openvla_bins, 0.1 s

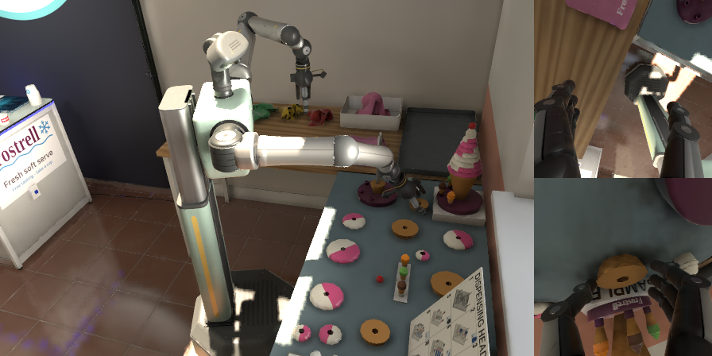R 598 95 1735, 67 54 51, 2 -70 71, 76, tips 0 -47 145, 23 46 146, 0 47 147, -23 45 146. L 160 -320 1891, 9 83 55, 0 55 -83, 126, tips 0 76 145, 23 -74 147, 0 -74 147, -23 -74 147. Base. Camera 1902, -10 -83 -55

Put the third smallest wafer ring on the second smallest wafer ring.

128 128 128 128 128 128 140 128 136 128 128 121 128 128 128 128 128 128 128 128 128 128 128 128 128 255 128 128 128 128 128 128 128 128 128 128 128 128 128 128 128
